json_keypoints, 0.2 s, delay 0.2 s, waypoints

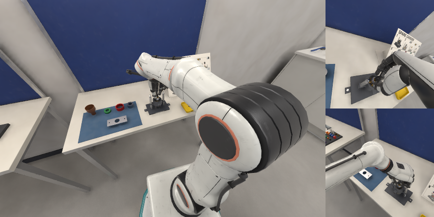R 599 30 130, -1 0 -100, 83 -56 0, 24, tips 21 43 177, 34 89 178, 8 89 178, -14 57 92, -30 55 83. Camera 19 137 592, 68 -17 -72, -25 -97 0
{"arm": {"points": [599.9, 30.9, 249.5, 580.8, 42.8, 129.6, 617.5, 17.9, 129.5], "thumb": [21.2, 43.3, 177.0], "index": [33.5, 88.9, 178.1], "middle": [8.4, 88.9, 178.2], "ring": [-14.1, 56.5, 92.2], "little": [-30.1, 55.2, 83.5]}}

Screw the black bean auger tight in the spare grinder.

{"arm": {"points": [597.9, 29.9, 250.8, 575.0, 31.4, 130.9, 619.5, 28.0, 130.7], "thumb": [21.2, 42.9, 176.9], "index": [33.5, 89.7, 178.1], "middle": [8.4, 89.0, 178.2], "ring": [-14.1, 57.5, 93.6], "little": [-30.3, 55.9, 84.0]}}
